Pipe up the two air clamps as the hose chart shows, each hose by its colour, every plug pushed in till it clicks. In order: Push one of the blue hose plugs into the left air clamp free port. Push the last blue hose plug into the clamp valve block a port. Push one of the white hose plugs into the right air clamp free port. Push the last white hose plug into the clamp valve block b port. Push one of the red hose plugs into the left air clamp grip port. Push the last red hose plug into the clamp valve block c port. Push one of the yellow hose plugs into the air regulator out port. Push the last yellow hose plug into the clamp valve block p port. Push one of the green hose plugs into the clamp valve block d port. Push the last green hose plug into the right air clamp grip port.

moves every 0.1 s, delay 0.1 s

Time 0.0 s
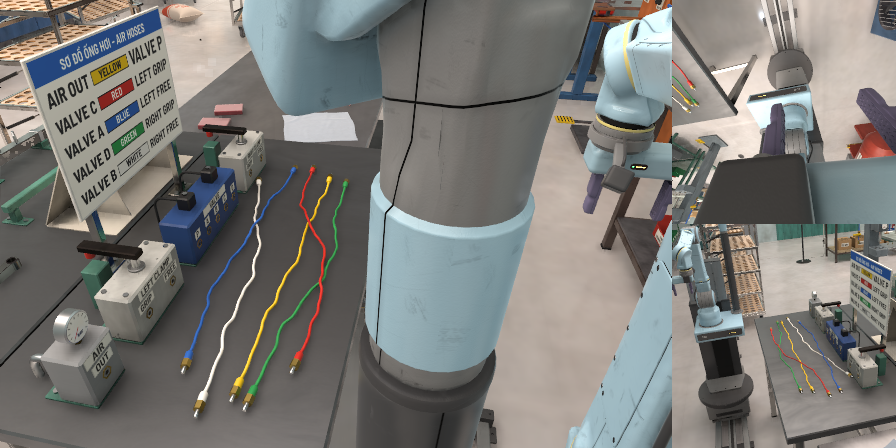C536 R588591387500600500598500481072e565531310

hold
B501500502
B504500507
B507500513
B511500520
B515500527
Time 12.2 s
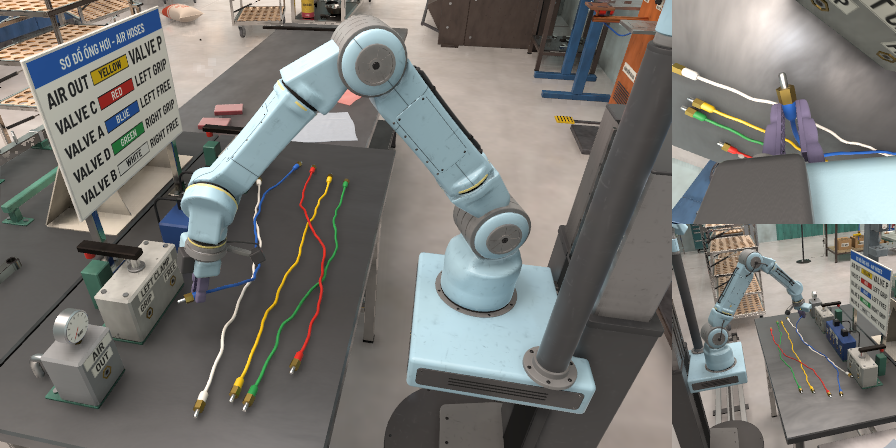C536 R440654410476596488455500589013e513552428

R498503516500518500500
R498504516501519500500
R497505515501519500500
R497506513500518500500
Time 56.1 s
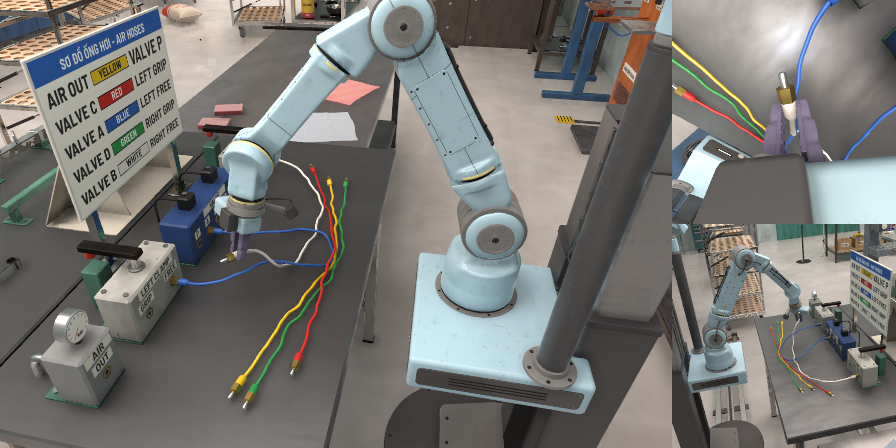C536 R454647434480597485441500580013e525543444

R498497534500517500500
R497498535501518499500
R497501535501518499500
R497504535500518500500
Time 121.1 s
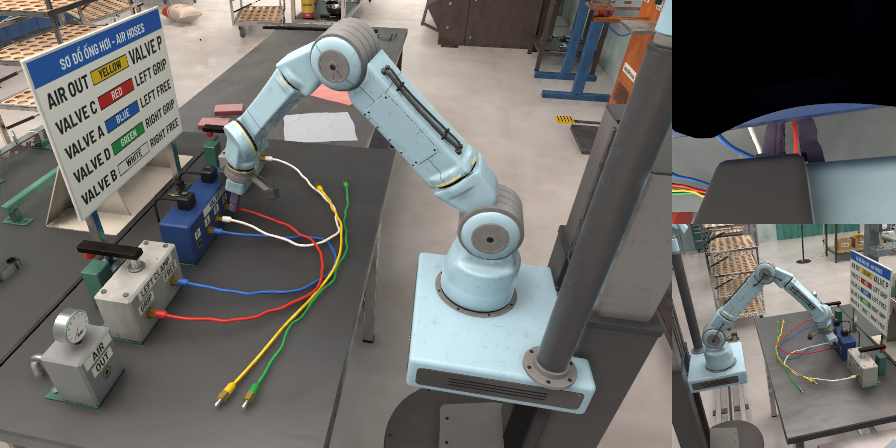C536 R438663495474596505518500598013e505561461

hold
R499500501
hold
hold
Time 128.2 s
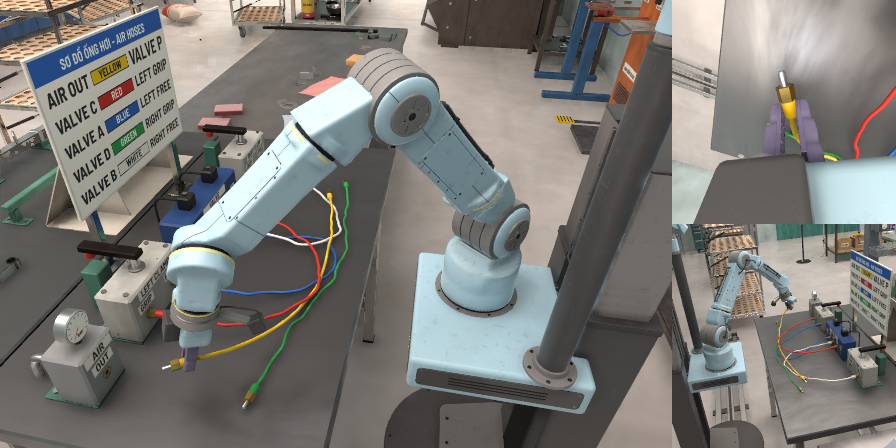C536 R443654371475596491467500594013e518558398

R480503499500518500500
R480506499500519500500
R481508499500518501500
R482509500500518501500
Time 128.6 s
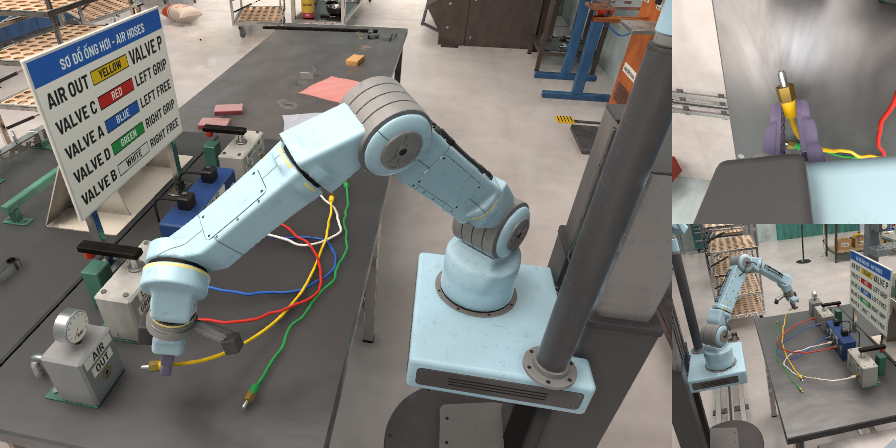C536 R434656370473596499494500600013e515566391

R482510501500518500500
R479514502500515500500
R476517503500511500500
R478514503500507500500
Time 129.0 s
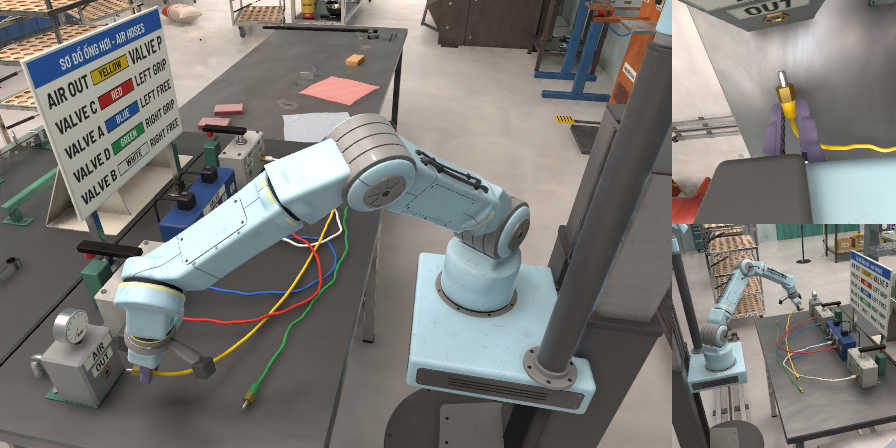C536 R425662371474596505517500599013e509576386

R485508502
R492503501
hold
hold
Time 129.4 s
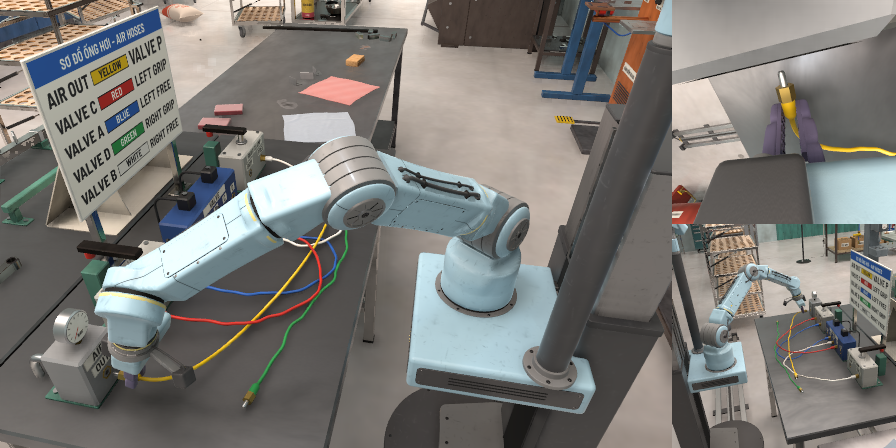C536 R420664371474596505519500598013e506580386

hold
R500500500
hold
hold
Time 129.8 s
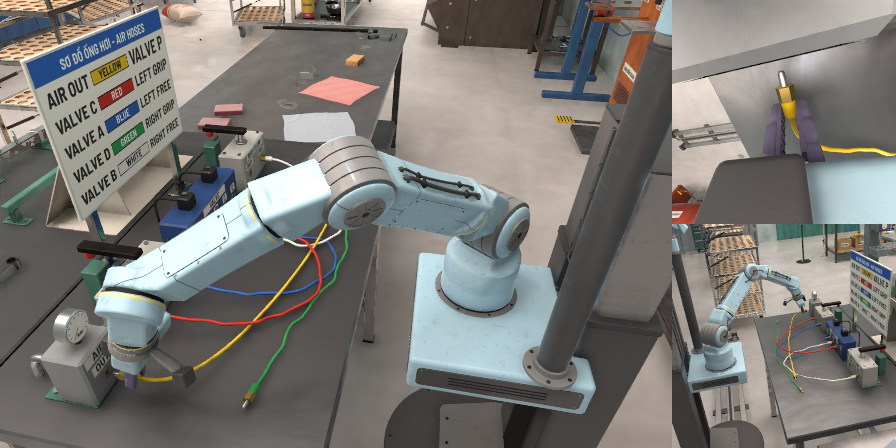C536 R421664371474596505519500598013e506580386

hold
hold
hold
hold
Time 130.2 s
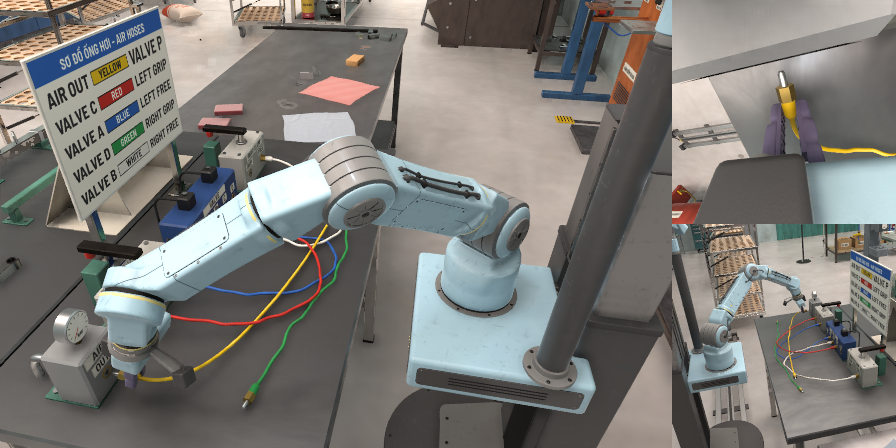C536 R421664371474596505519500598013e506580386

hold
hold
R496500501
R492500502
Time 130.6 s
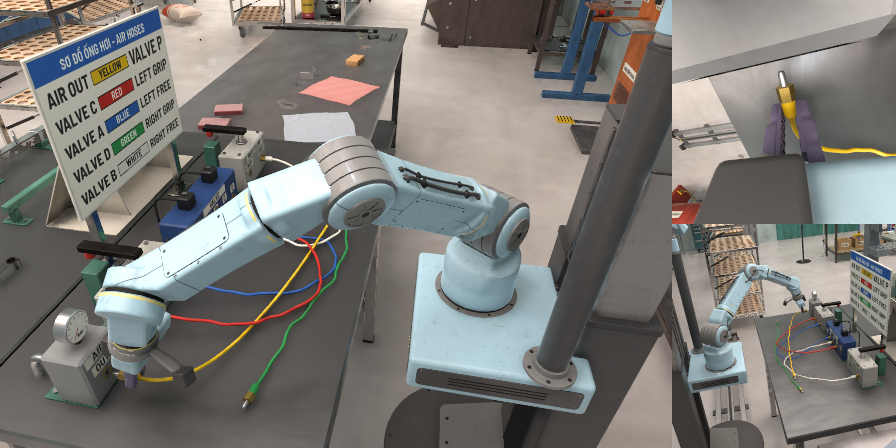C536 R420664371474596505519500598013e505580386

R490500502
R490500502
R490500502
R489500502
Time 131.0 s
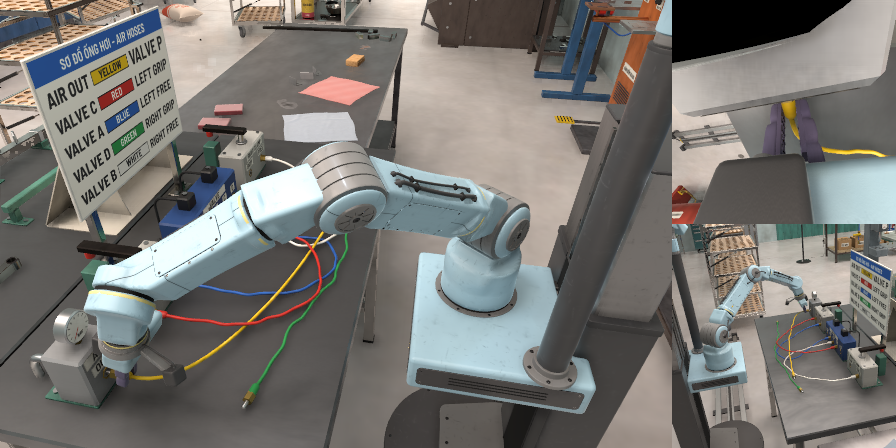C536 R416664372474596505519500598013e502583387

R489500502
R487500503
hold
R493500502500499502500
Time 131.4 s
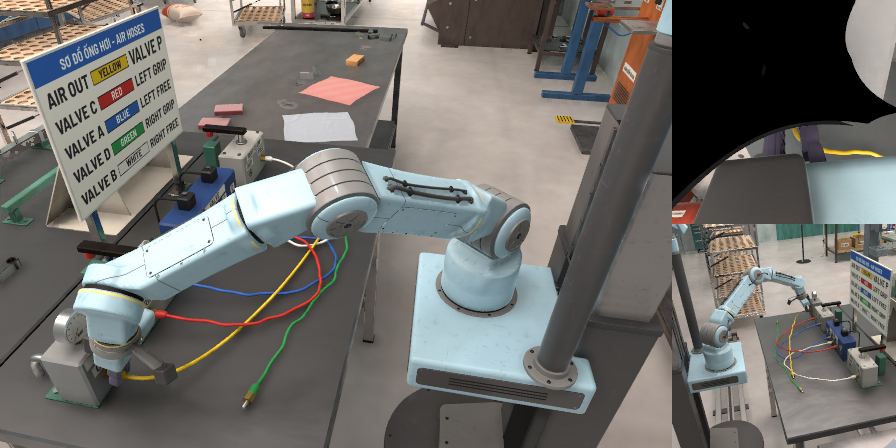C536 R414664372475597505520500598013e500586388

hold
hold
hold
R498500501
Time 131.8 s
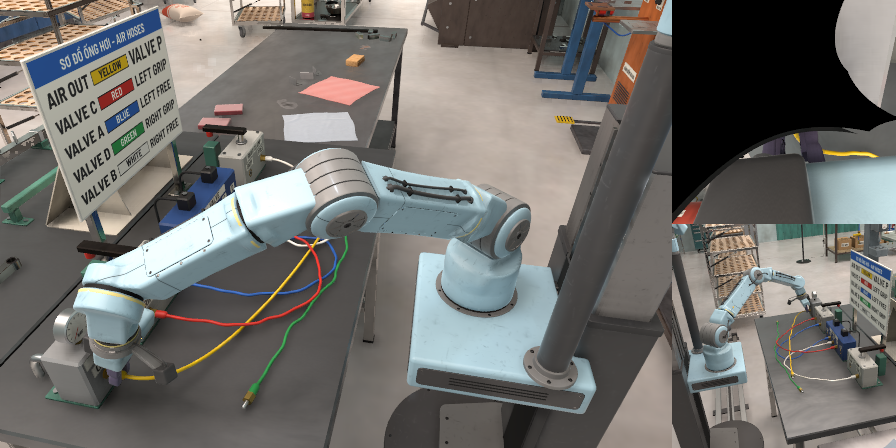C536 R414664372475597505519500598013e500586388

R501500500e505497495
R502500500
hold
hold
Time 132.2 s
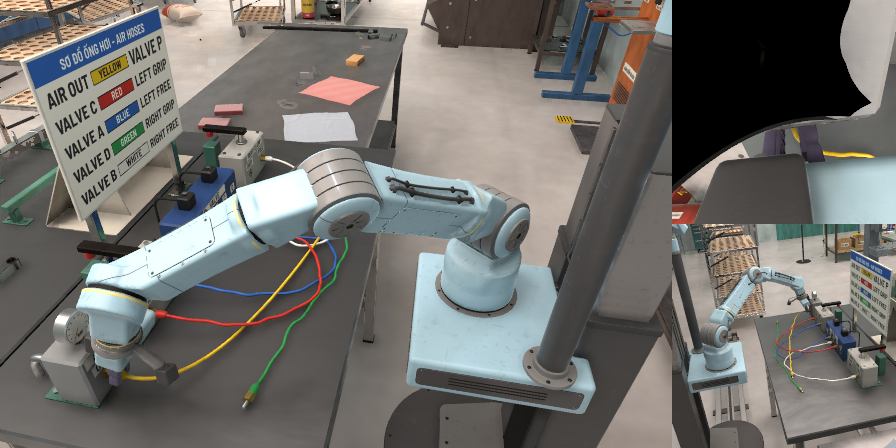C536 R414664373473596505518500598013e502585387

hold
hold
hold
hold
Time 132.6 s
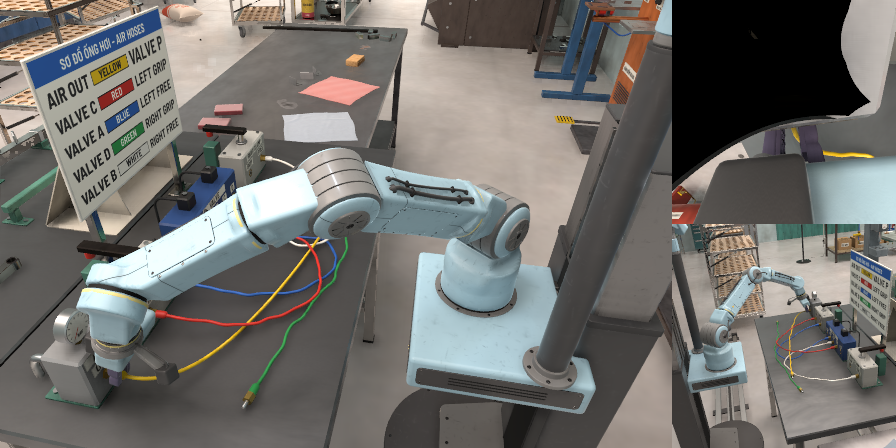C536 R414664373473596505518500598013e502585387

R501499500
R500499500500500500514
hold
hold
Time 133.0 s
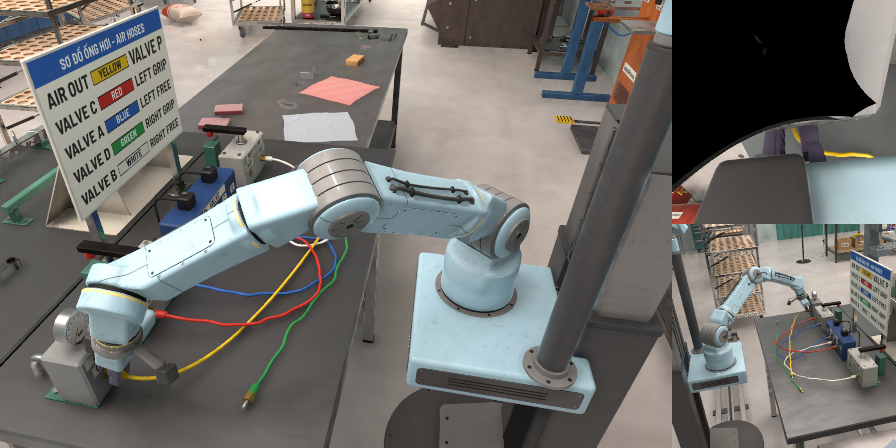C536 R414664372473596505518500598023e502585387

hold
R500500500
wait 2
R503494500
R507487502
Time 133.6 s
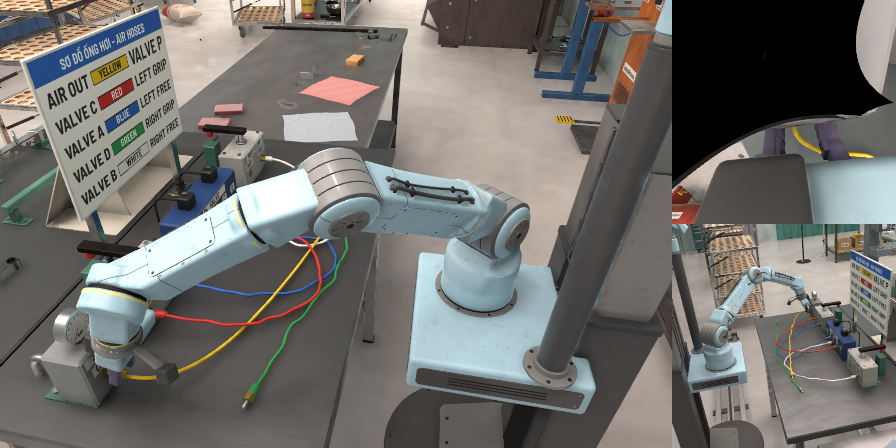C536 R414664372473596505518500598027e502584387

R516479512500501500500
R524477523500502500500
R529477533500505500500
R531481538500508499500
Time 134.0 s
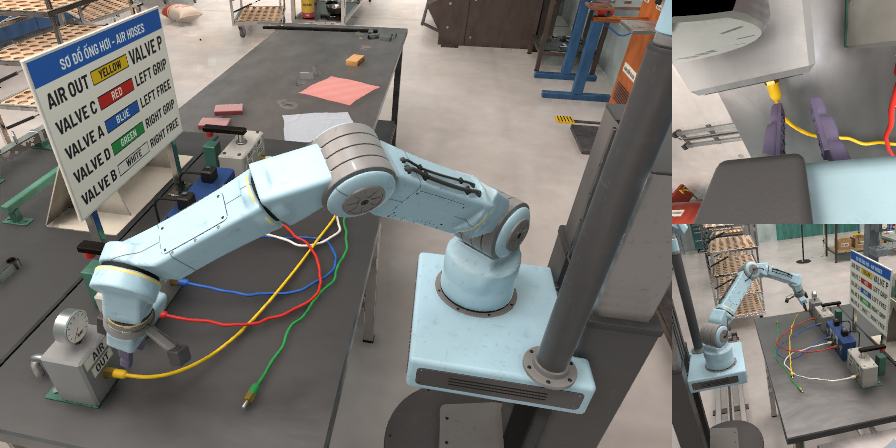C536 R422655379473596505521500598027e510570391

R532484542500510499500
R531487544500511499500
R530489545500511499500
R528490546500511499500
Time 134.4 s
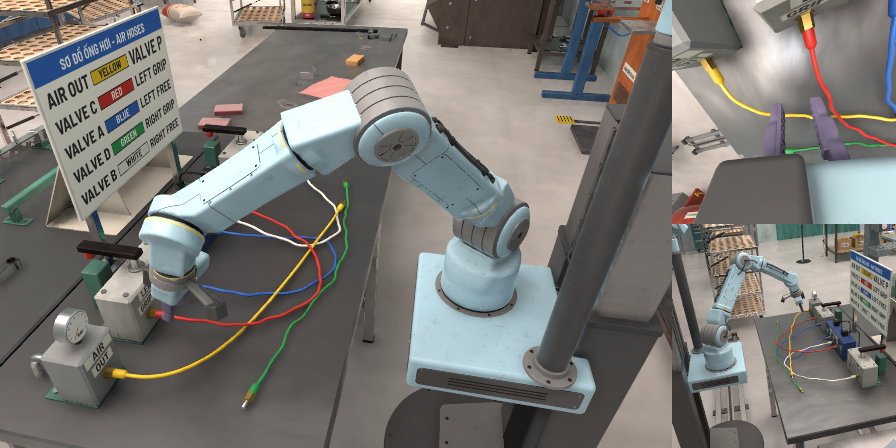C536 R435648398475596509535501594027e520557398

R527491547501512500500
R526492546501512500500
R527493547500511499500
R528494549500511499500e514486516
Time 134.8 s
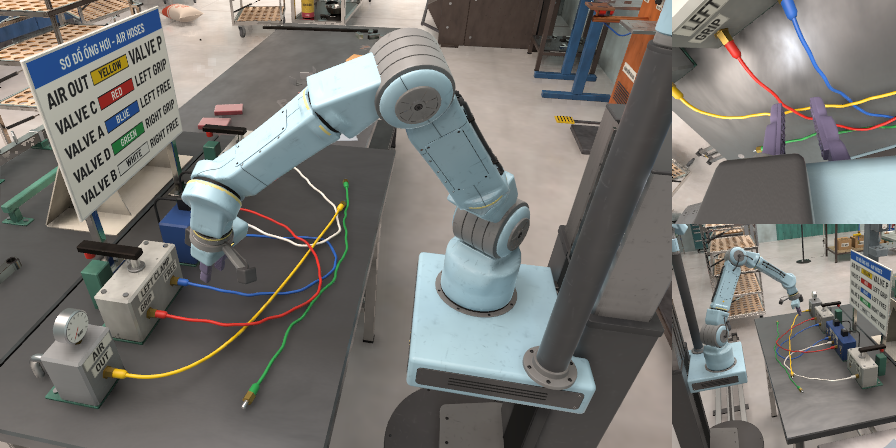C536 R446644418477596513550500586027e527549406

R527495548500512499500
R527495546500511500500
R527495549500511500500
R527496548500511499500
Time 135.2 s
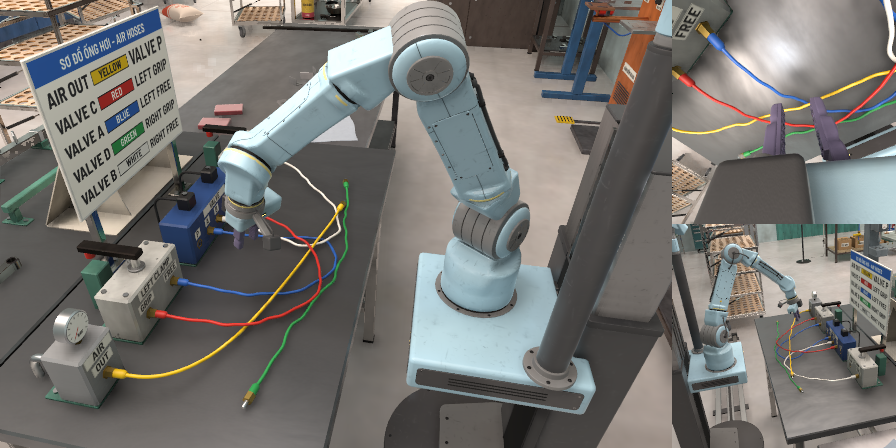C536 R458642439479596516564501577027e532543414

R526497548501512499500
R526497547501512500500
R526497547500511500500
R526498548500511499500
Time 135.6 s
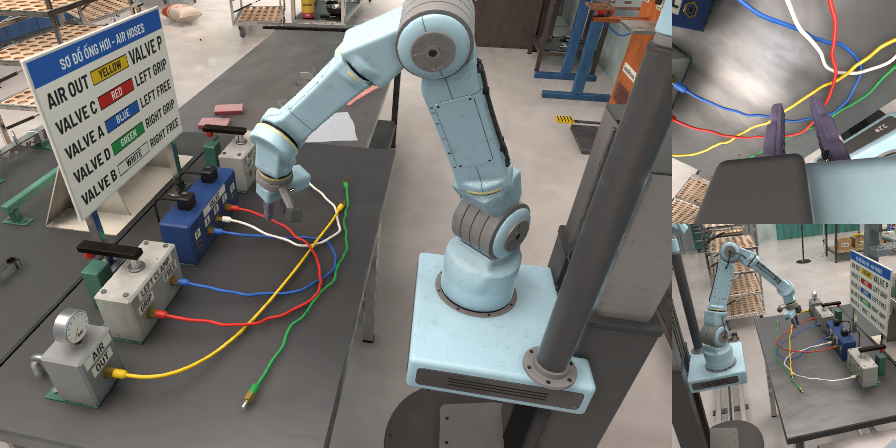C536 R469641460483596520577500564027e535540423

R526499549500511499500
R525499547500511500500
R526498548500511500500
R527498548500511500500
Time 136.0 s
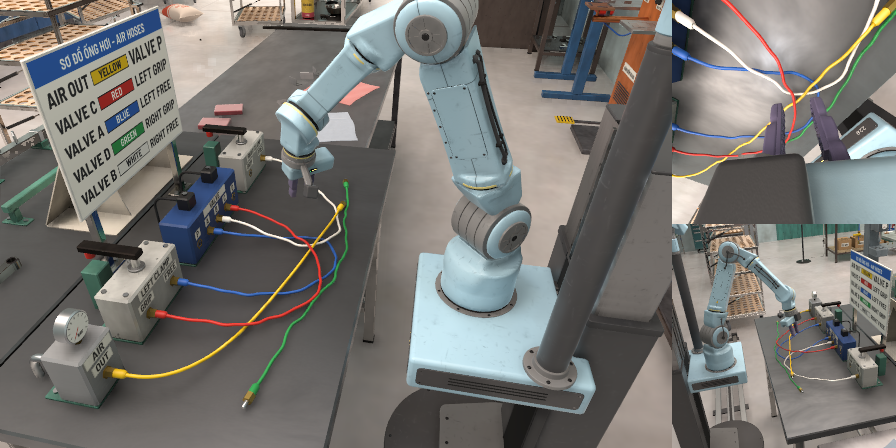C536 R480640482487597522586500551027e536538432

R525499544500508500500
R523499542500506500500
R517500531
R510500518e497501506
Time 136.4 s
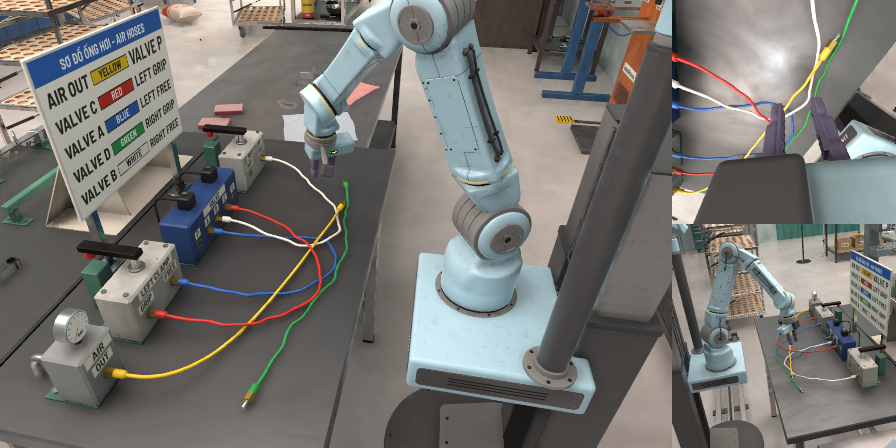C536 R491639501489597523591501541027e535538441

R505500508e497501501
Re498500499
hold
hold
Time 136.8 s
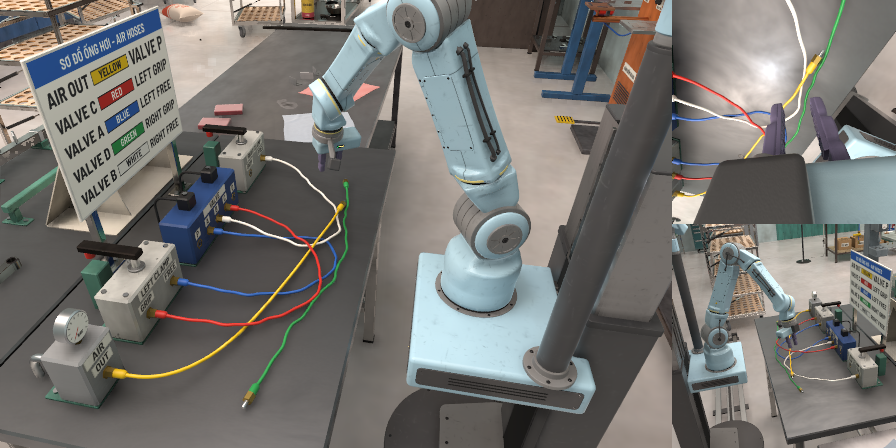C536 R493640504489597523591500541027e534538441

hold
R502504501501502500500
R504508501500505500500
R505511501500509500500
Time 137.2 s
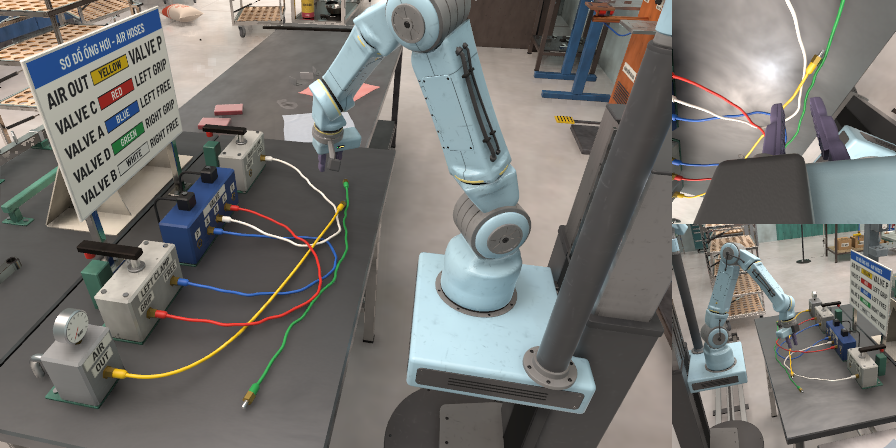C536 R493641504490597524592500539027e533539441

R506512502500513500500
R507514502500516499500
R507515502500518500500
R507516502500518500500
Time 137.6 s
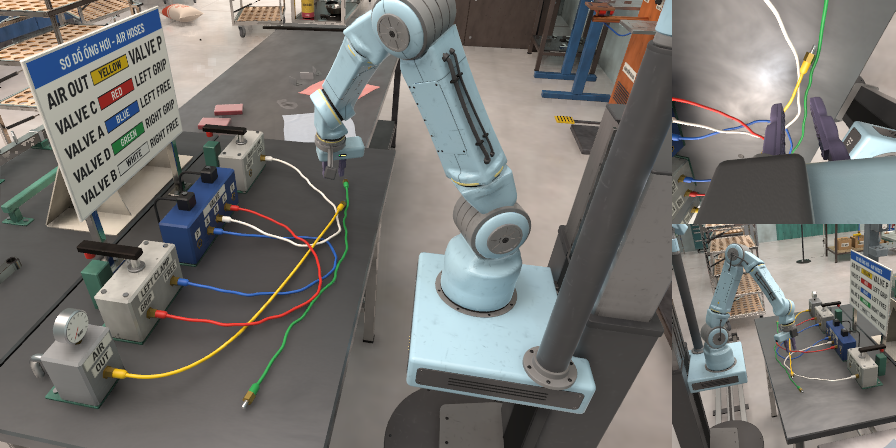C536 R496646505495597525598500519027e526542439

R507516502500518500500
R506515502500516500500
R506514501500514500500
R504512501500510500500
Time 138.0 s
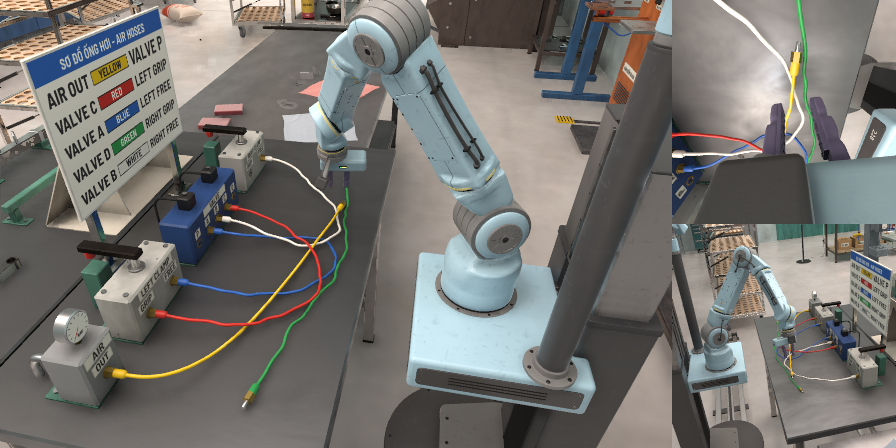C536 R499653506502597526600500494027e518547438

R503509501500506500500
R502505500500503500500
R501502500
hold
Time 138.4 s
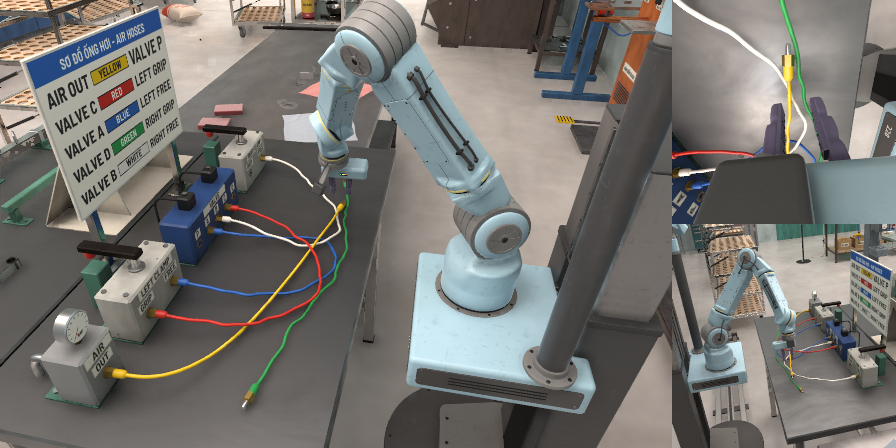C536 R500656506504597525599500485027e515549438

hold
hold
R500504504500502500494
R500511509500505500500
R500521513500510500500
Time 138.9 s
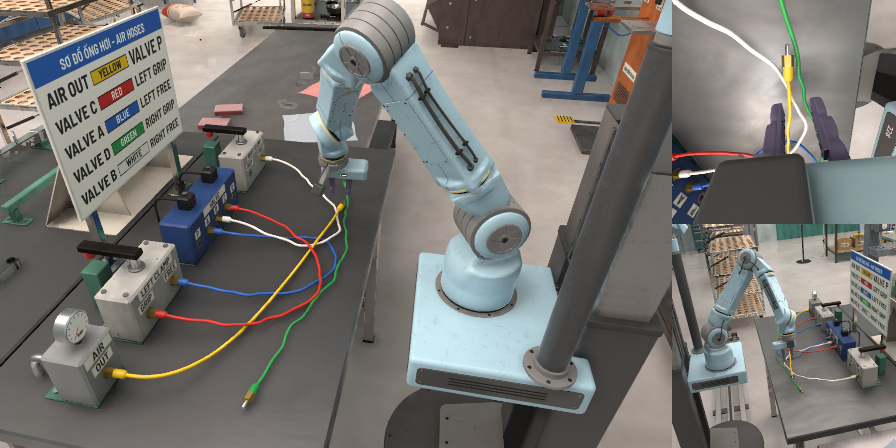C536 R500658507504597525599500483022e513551440

R501529514500512500500
R501528510500510500500
R501523505500506500500
R500516502
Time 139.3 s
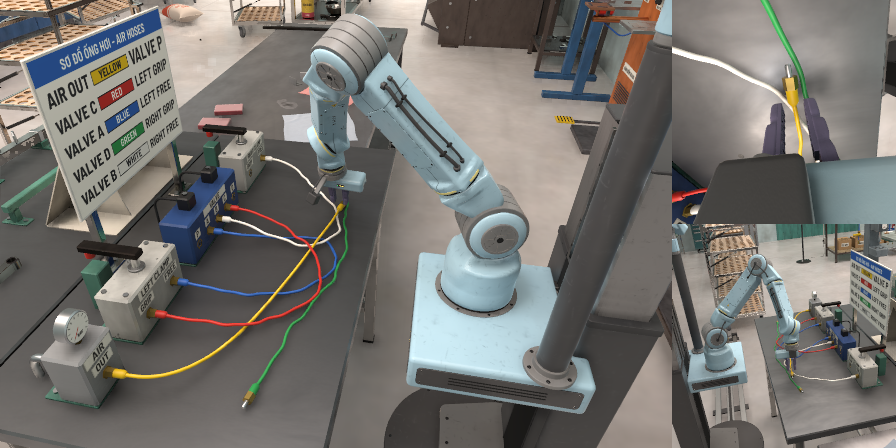C536 R500669512508597524595500468021e504559447

R500511501
R500505500500500500500
R500505500500500500480
R500504500
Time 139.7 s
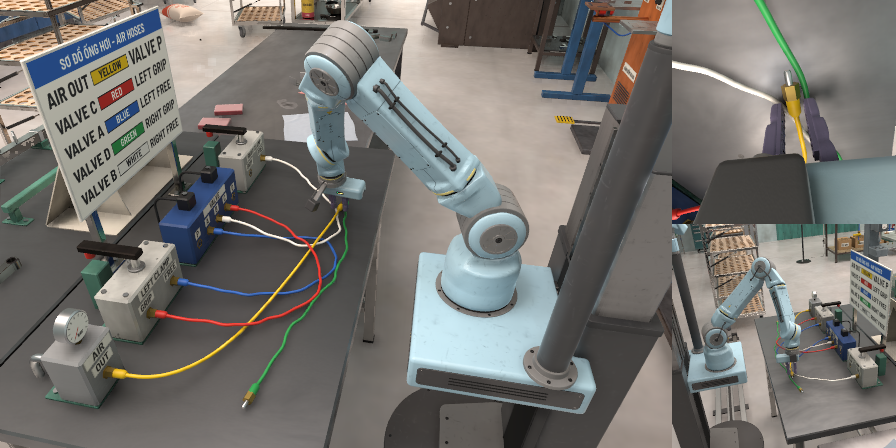C536 R500672513509597524594500467021e503560449

hold
hold
hold
hold
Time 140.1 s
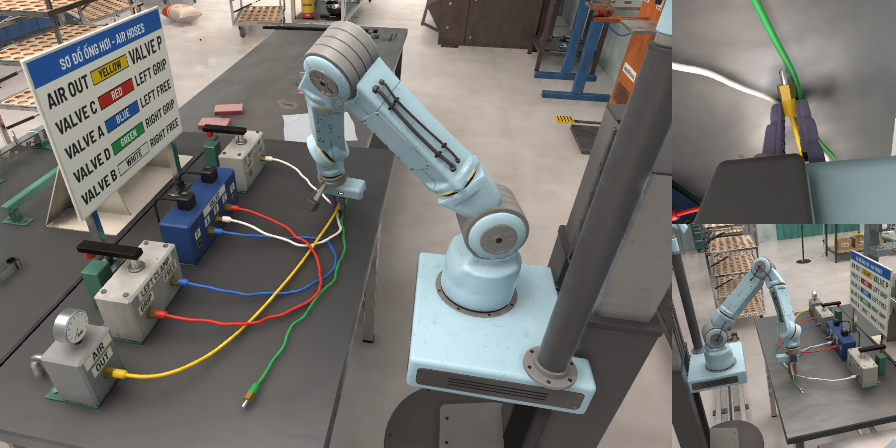C536 R500672512509597524594500467013e503560449

hold
hold
R499497500
R498488499500499500500
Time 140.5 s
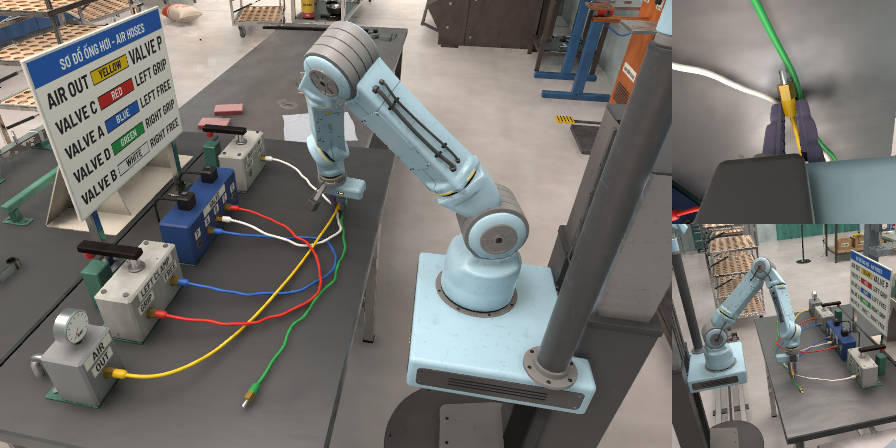C536 R500672512509597524594500467013e503560448

R495474495500494500500
R491464489500489500500
R487466485501485500500
R485474484501482500500
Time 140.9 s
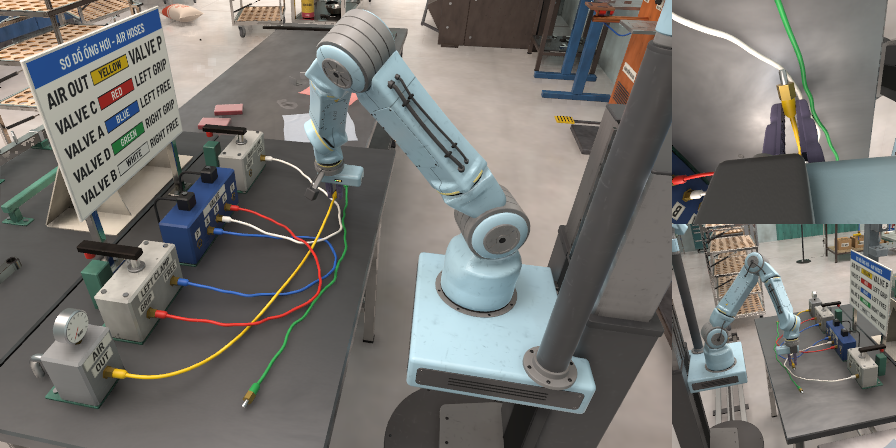C536 R496659508505597526598500482013e511552440

R483480483501481500500
R482482481501481500500
R481484479500481500500
R480487479500481500500
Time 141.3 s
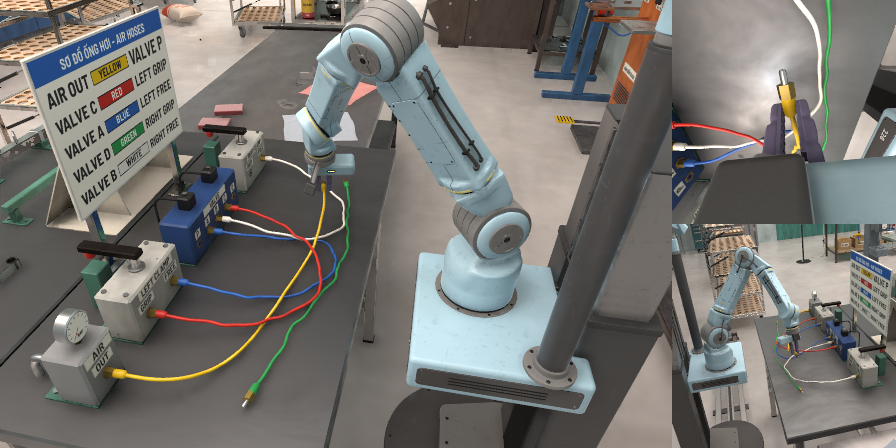C536 R489651500497596527599500511013e520546434

R481490480501482500500
R483492481501485500500
R491496489500492500500
hold
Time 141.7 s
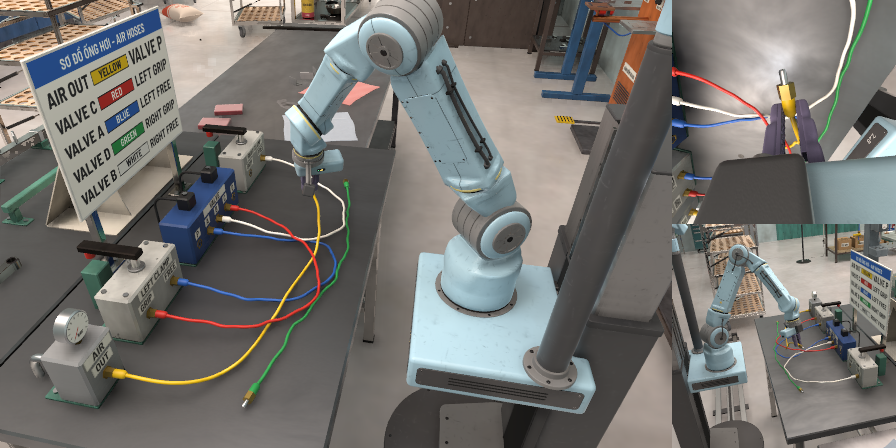C536 R482647493492596527595499531013e524544431

hold
R500500500
hold
R499500500500499500500
R494499494500495500500
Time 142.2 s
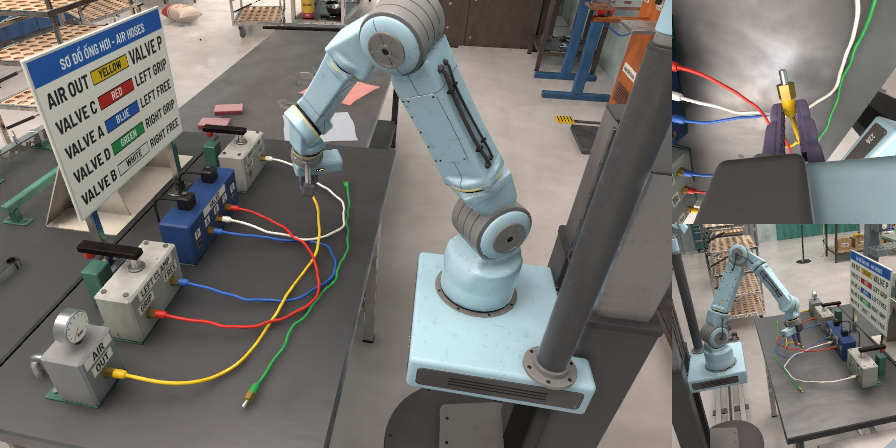C536 R482647493491596527595500532013e524544431

R487497486500489500500
R481496480500484500500
R478497477501482501500
R477498476501481501500
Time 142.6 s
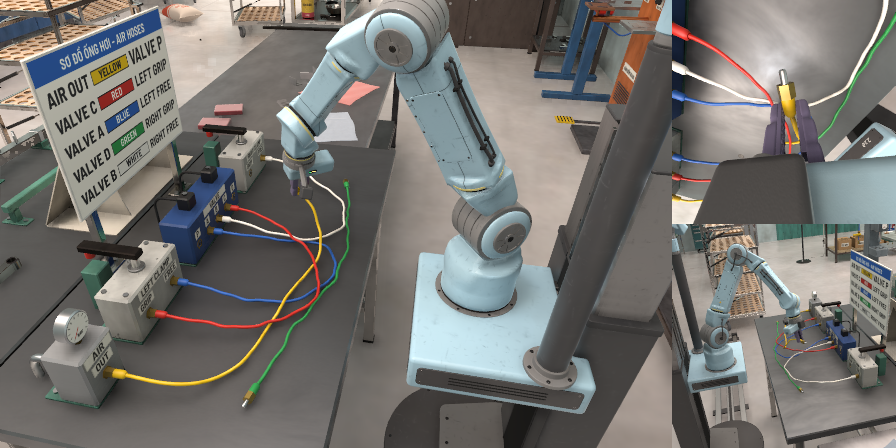C536 R475646485486596525586500551013e526543430

R476500476500480501500
R476502477500481501500
R477504478500481501500
R477506478500481500500
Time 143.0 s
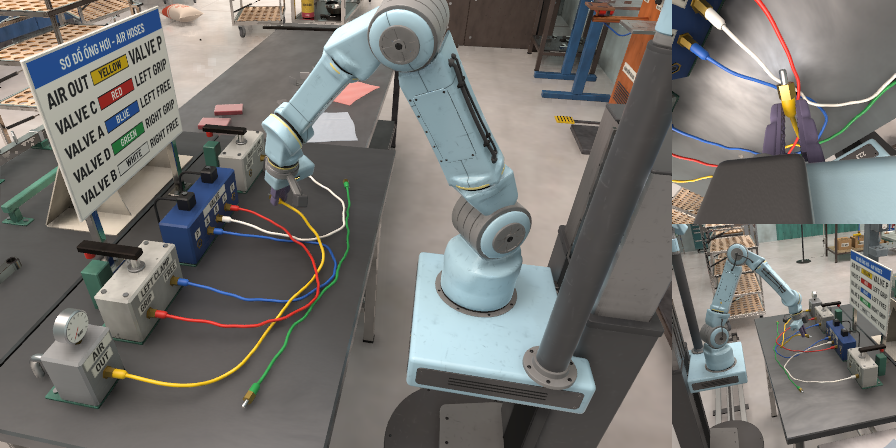C536 R465647474478595520567500574013e526543431

R476507479500481500500
R477508479500482501500
R477509480500481501500
R477513482500481501500
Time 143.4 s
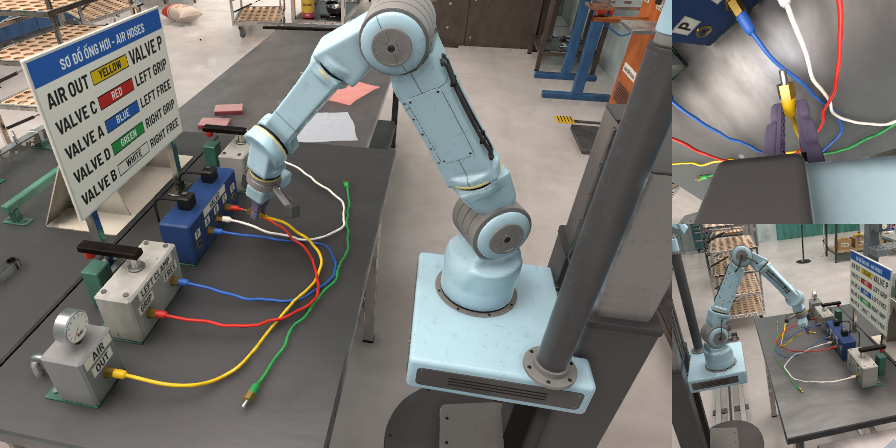C536 R455650465473595513543500590013e522545434

R476515483500482501500
R474520484500484501500
R470526486500488501500
R473524491500493501500
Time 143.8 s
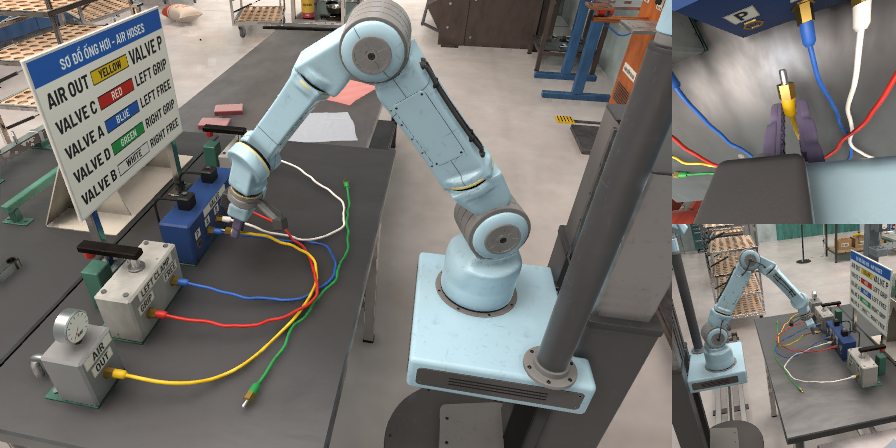C536 R443659458470595506521500598013e512551438

R481514497
R491506500500500500500
hold
hold
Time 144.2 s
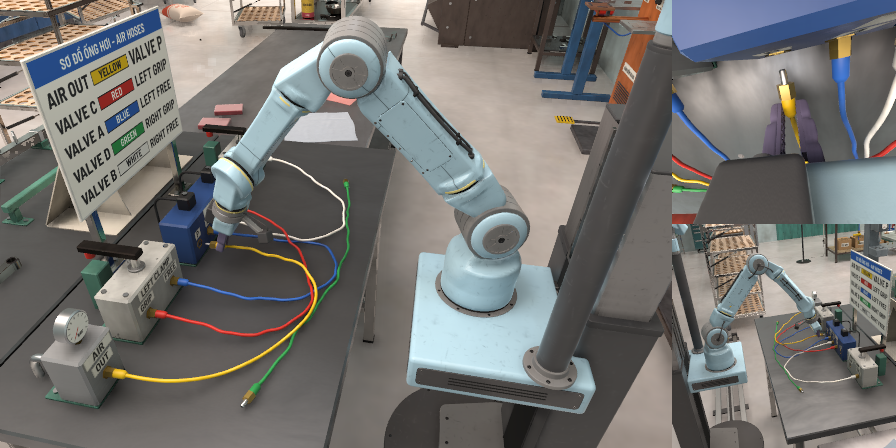C536 R438663457469595506519500598013e507555438

R500499500
hold
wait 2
R495500501
R491500502
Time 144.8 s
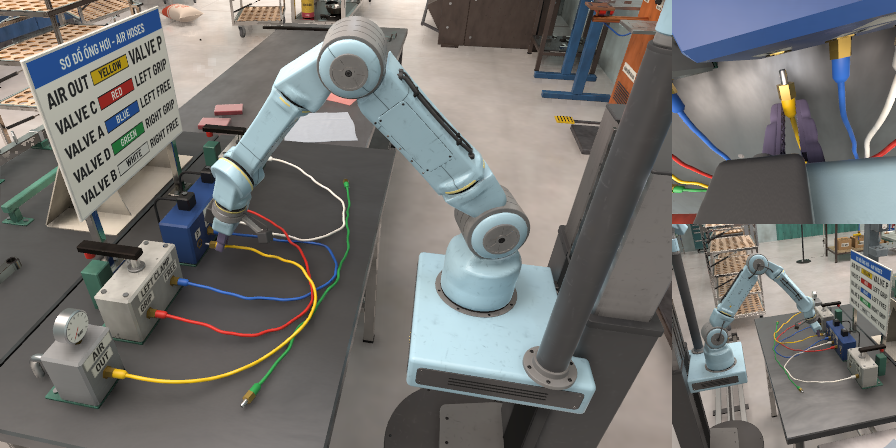C536 R438663457469595506519500598013e507556438

R490501502500500499500
R490500502
R490500502
R489500502
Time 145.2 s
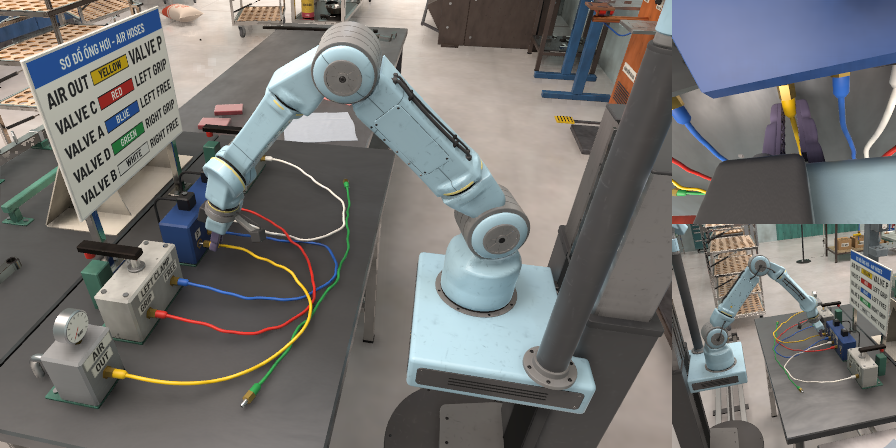C536 R433663458470595506519500598013e504558438

R488500502
R487500503
R490500502
hold
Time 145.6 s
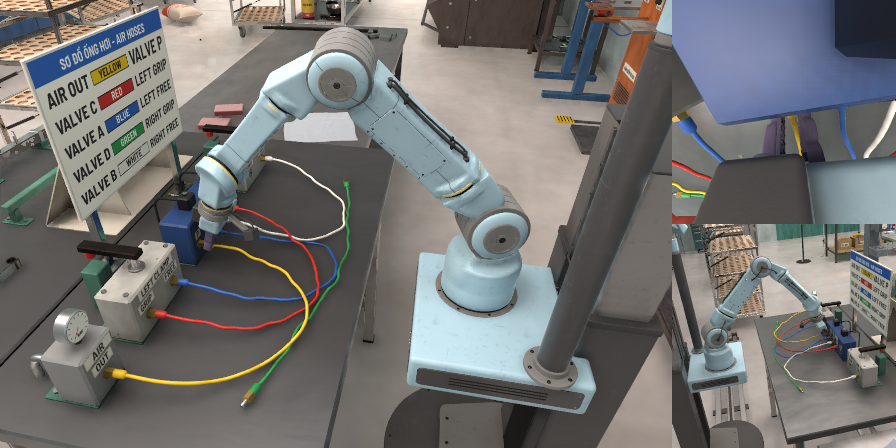C536 R431663458472596505519500598013e502560438

hold
R497499501
R501499500
R502499499
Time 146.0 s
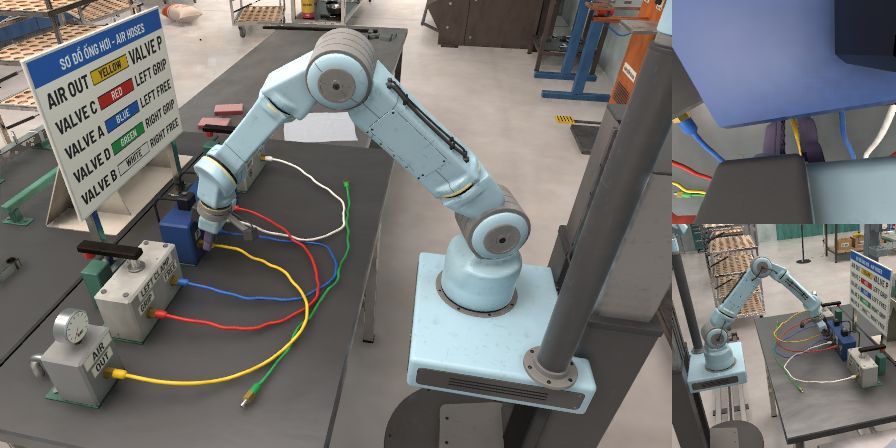C536 R431663458471596506519500598013e503559438

hold
hold
R501499500
R500499500500500500514
hold
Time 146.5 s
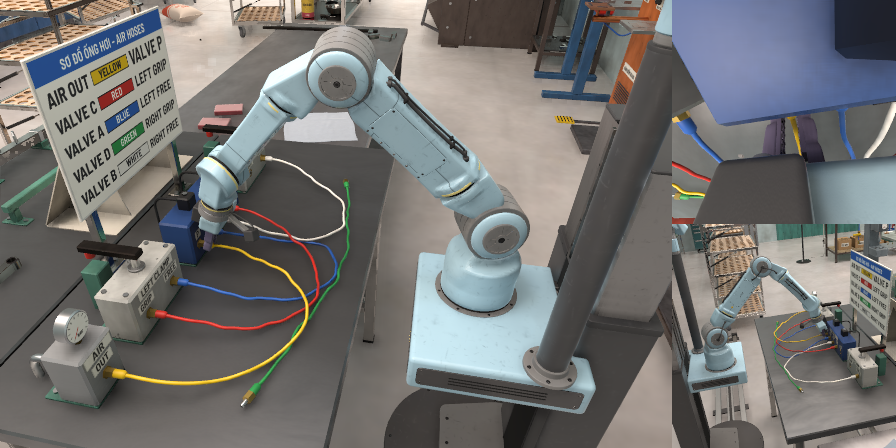C536 R431663458470595506519500598013e503559438

hold
hold
hold
hold
R503494498
